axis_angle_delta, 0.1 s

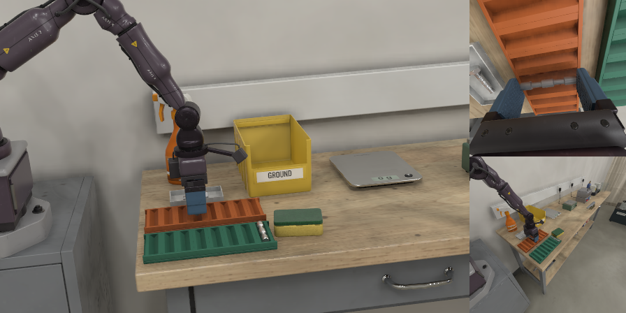R 425 -30 46, 0 0 -100, 0 -100 0, 79. Camera 397 -1307 547, 9 95 -31, 99 -11 -7

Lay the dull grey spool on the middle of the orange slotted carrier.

position: 0.0 0.0 -1.2; rotation: -0.45 -0.89 -0.07 0.2; gripper: 6.9
